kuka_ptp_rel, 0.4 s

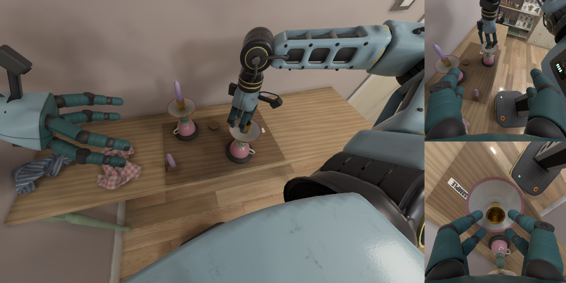R joints -40 109 44 128 -77 83 107, 374 -275 186, 0 0 -100, -54 84 0, 40, tips 18 -28 131, 19 29 131, -19 25 130, -19 -25 130. L joints 53 41 -26 124 -70 84 -102, 356 38 349, -10 -82 -56, -99 3 13, 112, tips 19 66 131, 19 -66 131, -19 -66 131, -19 66 131. Torso joints 680. Camera 116 -34 568, 50 -26 -83, -46 -89 0

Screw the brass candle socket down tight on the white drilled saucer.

R: PTP_REL {A1 1.00, A2 -2.77, A3 0.37, A4 3.84, A5 -0.65, A6 1.44, A7 -48.28}
R: GRIP(39.3)
